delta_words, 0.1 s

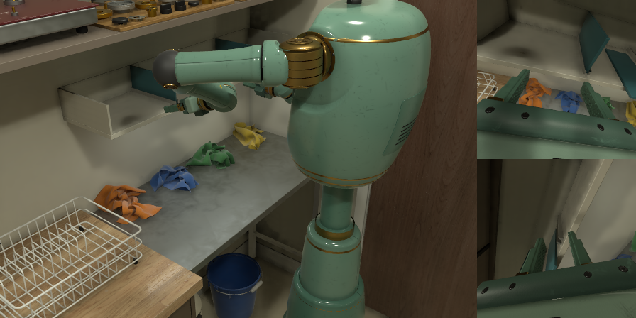R 17 608 1761, -79 0 61, 34 83 44, 40. L -203 590 1463, -74 35 57, 61 0 79, 89. Base. Camera 1919, 0 48 88, 100 1 0

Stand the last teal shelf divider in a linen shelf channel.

R left 19 down 7 near 23 tipnear 7 tipleft 5 L left 6 near 15 tipnear 2 tipright 3 open 3 B500500500
